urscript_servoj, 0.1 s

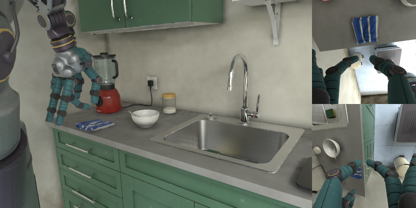R joints -41 41 7 114 -57 40 -85, 542 211 1111, 34 0 -94, -94 4 -34, 16, tips 0 -23 232, 37 165 206, 0 21 235, -37 164 207. L joints 20 25 2 99 -26 52 79, 632 462 1111, 0 1 -100, -14 -99 -1, 39, tips 0 35 232, 37 -164 206, 0 -33 235, -37 -164 207. Torso joints 197. Camera -82 -665 1332, 75 62 -23, 63 -78 -4
servoj([-0.7164, 0.7157, 0.1226, 1.9971, -0.9997, 0.6977, -1.4833]) # right
rq_move(235) # right
set_thumb([0.000, -0.023, 0.232]) # right
set_index([0.037, 0.165, 0.206]) # right
set_middle([0.000, 0.021, 0.235]) # right
set_ring([-0.037, 0.164, 0.207]) # right
servoj([0.3540, 0.4414, 0.0325, 1.7290, -0.4551, 0.8992, 1.3784]) # left
rq_move(205) # left
set_thumb([0.000, 0.035, 0.232]) # left
set_index([0.037, -0.164, 0.206]) # left
set_middle([0.000, -0.033, 0.235]) # left
set_ring([-0.037, -0.164, 0.207]) # left
set_torso([0.197])

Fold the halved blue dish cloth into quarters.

halt
